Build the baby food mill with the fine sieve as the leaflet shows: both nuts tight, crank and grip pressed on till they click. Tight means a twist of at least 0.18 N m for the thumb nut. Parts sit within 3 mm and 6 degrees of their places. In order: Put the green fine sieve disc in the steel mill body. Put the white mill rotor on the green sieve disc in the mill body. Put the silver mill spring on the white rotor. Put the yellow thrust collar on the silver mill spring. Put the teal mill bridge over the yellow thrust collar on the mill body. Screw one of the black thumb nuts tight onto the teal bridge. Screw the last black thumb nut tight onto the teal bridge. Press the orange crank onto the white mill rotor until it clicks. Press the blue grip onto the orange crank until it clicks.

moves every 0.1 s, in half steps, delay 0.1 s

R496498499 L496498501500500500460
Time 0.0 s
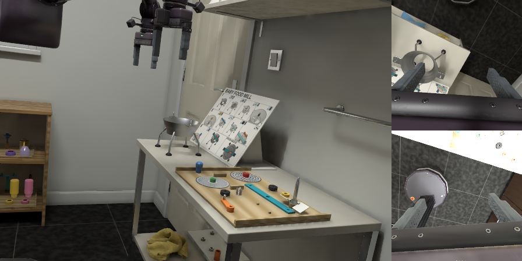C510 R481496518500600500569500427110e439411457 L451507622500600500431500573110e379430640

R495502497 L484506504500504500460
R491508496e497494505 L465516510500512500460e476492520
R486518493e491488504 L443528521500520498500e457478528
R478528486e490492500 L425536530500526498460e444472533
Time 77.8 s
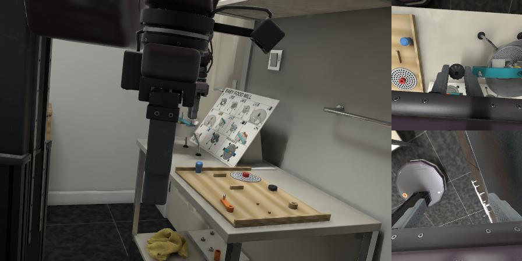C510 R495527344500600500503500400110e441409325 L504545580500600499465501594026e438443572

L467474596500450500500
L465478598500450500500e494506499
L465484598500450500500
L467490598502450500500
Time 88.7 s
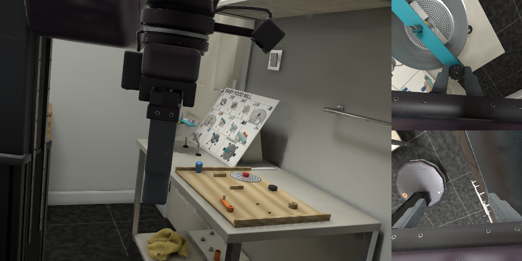C510 R495527344500600500503500400110e441409325 L485552635500600500409500541026e453450574

L500498498500602498500
L500498498500600498500
L502498498500600498500
L502498498500602498500
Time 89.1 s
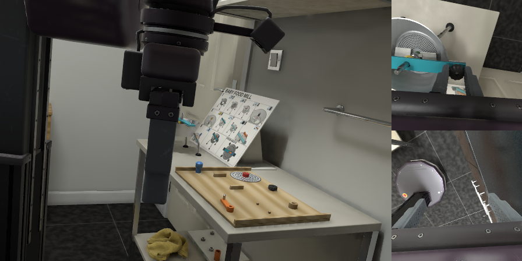C510 R495527344500600500503500400110e441409325 L484552635500600500464500593026e453450574

L501498496500602498500
L501498496500602498500
L501498496500602498500
L501498496500600498500
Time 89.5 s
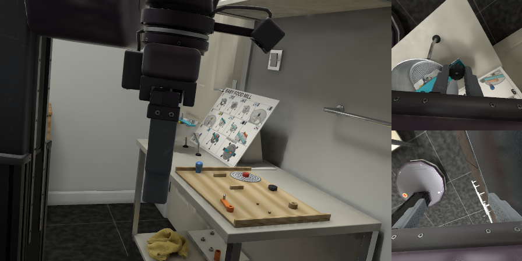C510 R495527344500600500503500400110e441410325 L484552635500600500540500592026e454450574

L501498494500602498500
L501498494500602498500
L499498494500602498500
L499498494500602498500
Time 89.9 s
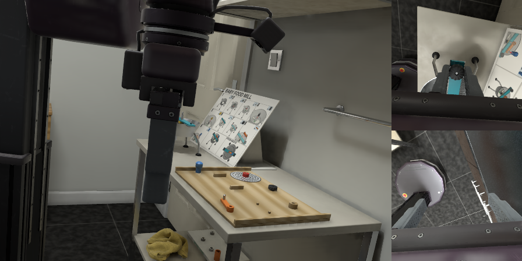C510 R495527344500600500503500400110e441409325 L485552635500600500593500537026e454450574

L499498494500602498500
L499498494500600498500
L499498494500600498500
L499498494500602498500
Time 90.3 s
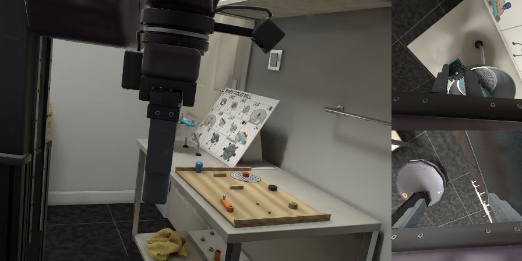C510 R495527344500600500503500400110e441409325 L485552635500600500592500462026e454450574

L499498494498602498500
L499498494498600498500
L497498495500600498500
L497498495500602498500
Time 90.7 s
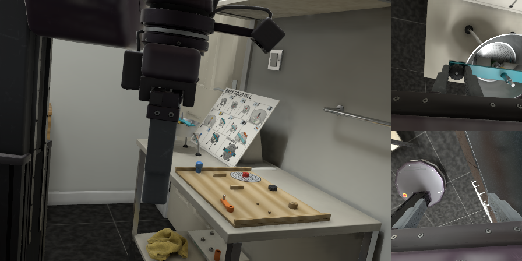C510 R495527344500600500503500400110e441409325 L485552635500600500539500408026e455450574

L497498495500602500500
L497498495500594500514
L497498497500558500508
hold
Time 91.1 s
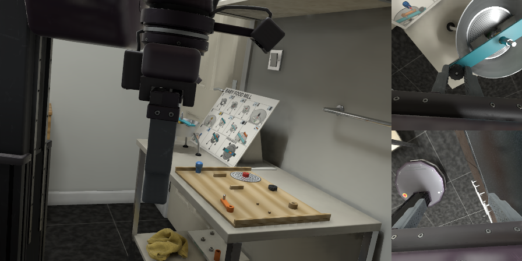C510 R495527344500600500503500400110e441409325 L485552635500600500469500405026e454449574

hold
hold
L498498498500500500500
L498498498500494500500
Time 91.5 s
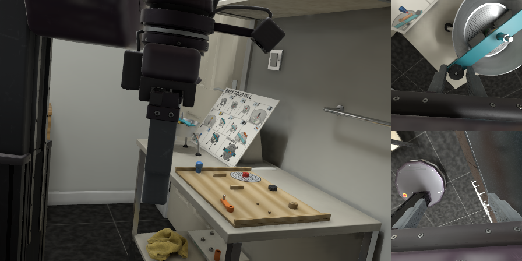C510 R495527344500600500503500400110e441409325 L485552635500600500466499406034e454450574

L498498498500456500500
L498498498500418500500
L499498496500402500500
L499498496500400500500
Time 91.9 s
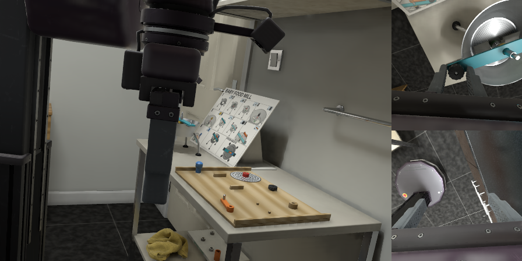C510 R495527344500600500503500400110e441409325 L485552635500600499507499400034e455450574

L498496498500398500500
L498496498500398500500
L498498498500400500500
L498498498500400500500
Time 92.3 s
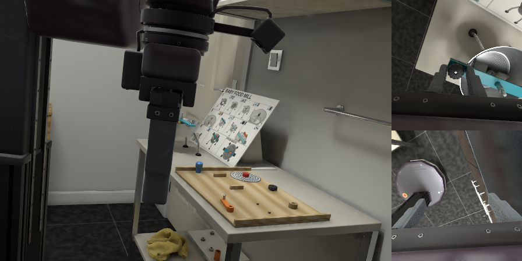C510 R495527344500600500503500400110e441409325 L485552635501600499575499434034e454450574

L498498498500398500500
L498496498500398500500
L500496498500398500500
L498498498500400502500
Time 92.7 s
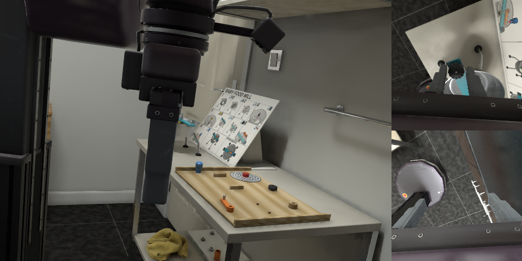C510 R495527344500600500503500400110e441409325 L485552635501600499600499506034e454449574

L498498498498400502500
L498498498500398500500
L497498497500398500500
L497496497500400500500
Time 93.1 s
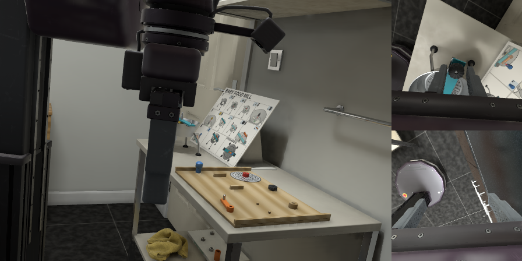C510 R495527344500600500503500400110e441409325 L485552635501600500567500574034e454449574

L500496498500400500500
L498498498500398500500
L498500498500398500500
L498498498500400500500
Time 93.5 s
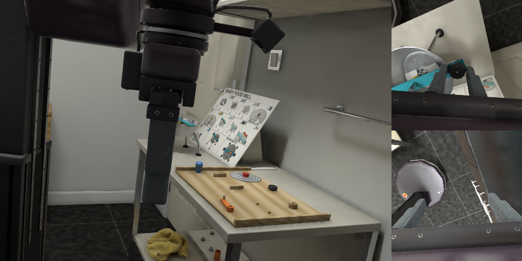C510 R495527344500600500503500400110e441409325 L485552635501600500495500600034e453449574

L499496496498398500500
L497496497498398500500
L498498498500398500500
L498498498500400500500
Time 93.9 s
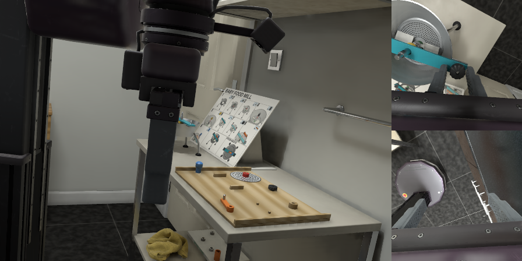C510 R495527344500600500503500400110e441409325 L485552635500600500426500568034e454449574

L498498498500400500500
L497498497500406500500
L497498497500442500500
L498496498500480500500
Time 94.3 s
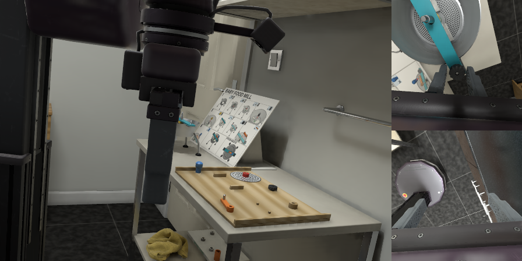C510 R495527344500600500503500400110e441409325 L485552635500600500400500509034e453449574

hold
L500498498500500500487
hold
hold
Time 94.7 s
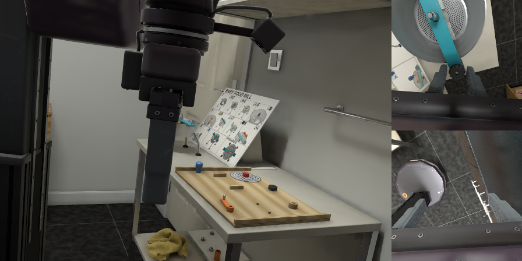C510 R495527344500600500503500400110e441409325 L485552635500600500400500500034e454449574

hold
hold
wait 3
L500498498500544500500
L500498498500588498500
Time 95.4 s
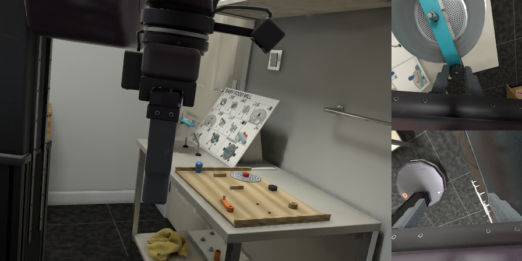C510 R495527344500600500503500400110e441409325 L485552635500600500400500500026e454450574

L500498498500600498500
L500498498502602498500
L500498498502602498500
L499498496500600500500
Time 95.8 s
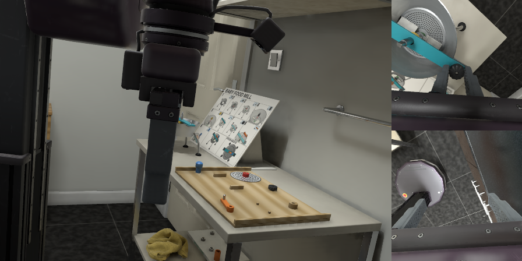C510 R495527344500600500503500400110e441409325 L485552635500600500425500566026e454449574

L499498496500600500500
L501498496500602498500
L501498496500602498500
L501498496500602498500
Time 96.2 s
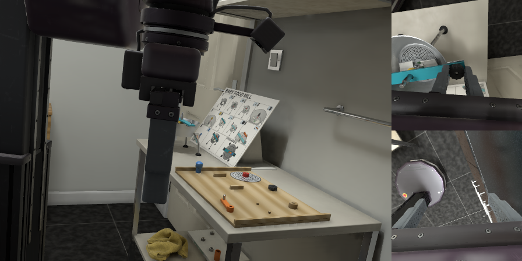C510 R495527344500600500503500400110e441410325 L484552635500600500492500600026e453449574

L499498496500602498500
L499498496500600498500
L499498494500600498500
L501498494502602498500
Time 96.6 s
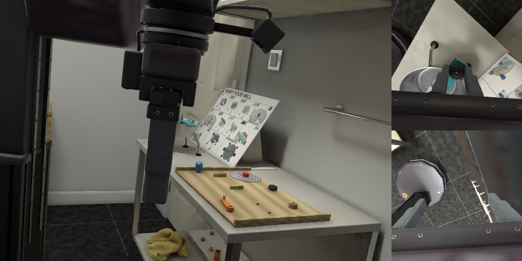C510 R495527344500600500503500400110e441409325 L485552635501600500557500582026e454449574

L501498494502602498500
L499498494500602498500
L499500494500602498500
L499500494500600498500
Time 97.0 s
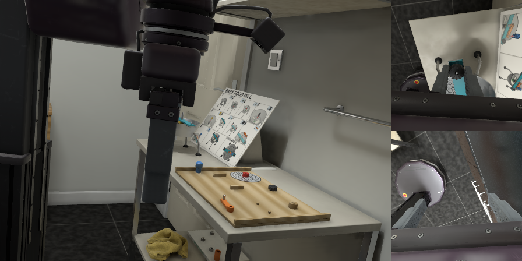C510 R495527344500600500503500400110e441409325 L485552635501600500600499509026e454448574

L499498494500600500500
L499498494500602500500
L499498494500602500500
L497500495500600500500
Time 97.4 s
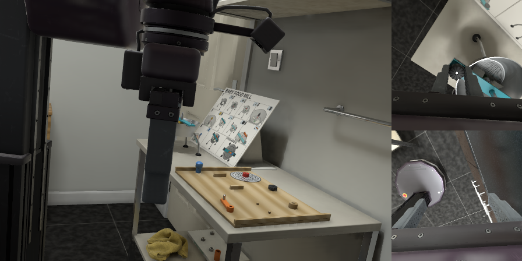C510 R495527344500600500503500400110e441409325 L485552635500600500583499445026e454448574

L497500495500602498500
L497498495500602500500
L497498495500602500500
L497500495500594500515
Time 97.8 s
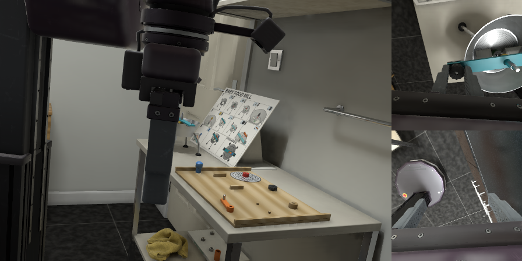C510 R495527344500600500503500400110e441409325 L485552635500600500510500401026e455448574

L497498495500558500508
hold
hold
hold
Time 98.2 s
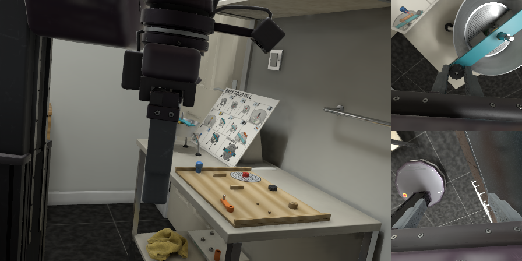C510 R495527344500600500503500400110e441409325 L485552635500600500466500406026e455448574

hold
L498498498500492500500
L498498498500454500500
L498498498500414500500
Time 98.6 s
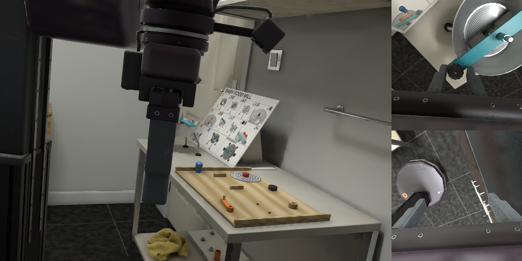C510 R495527344500600500503500400110e441409325 L485552635500600499468499405034e455448574

L498498498500396500500
L498498498500394500500
L498498498500394500500
L498498498500392500500
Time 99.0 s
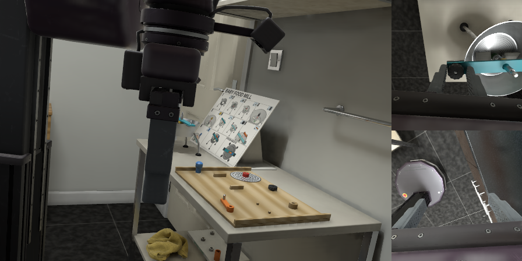C510 R495527344500600500503500400110e441409325 L485552635500600499539499408034e455448574

L498498498500392500500
L498496498500394500500
L500496498500394500500
L499498496498392500500
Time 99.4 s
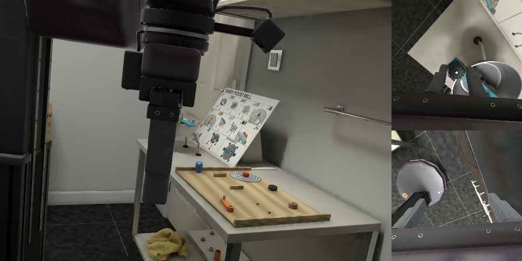C510 R495527344500600500503500400110e441409325 L485552635501600499594499466034e454448574

L497498497498392500500
L498498498500394500500
L498498498500394502500
L498498498500392502500
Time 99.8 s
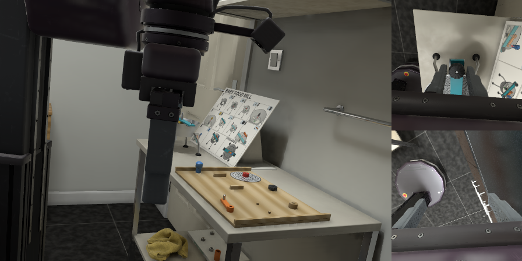C510 R495527344500600500503500400110e441409325 L485552635501600499593499537034e454448574

L497498497500392500500
L497496497500394500500
L497498497500394500500
L500498498500392500500
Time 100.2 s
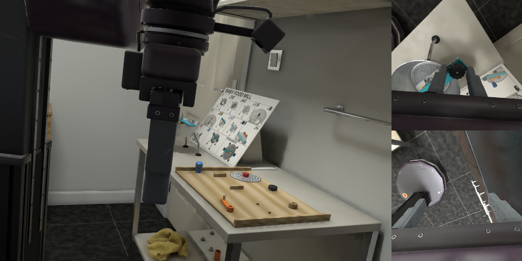C510 R495527344500600500503500400110e441409325 L485552635501600500527500596034e454448574

L500498498500392500500
L498498498498394500500
L498498498498394500500
L497498497500394500500
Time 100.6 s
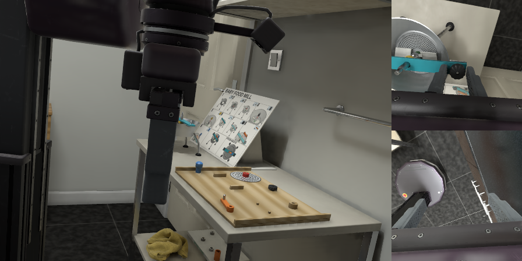C510 R495527344500600500503500400110e441409325 L485552635500600500447500585034e454449574

L497498497500394500500
L498496498500400500500
L498496498500438500500
L498498498500478500500
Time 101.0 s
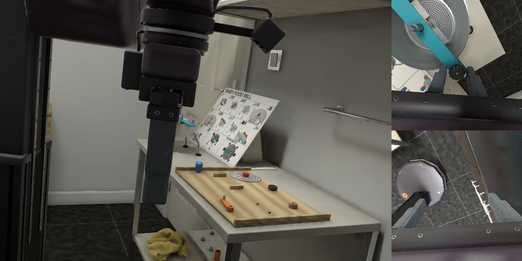C510 R495527344500600500503500400110e441409325 L485552635500600500402500522034e454449574

hold
L499498496500500500466
hold
hold
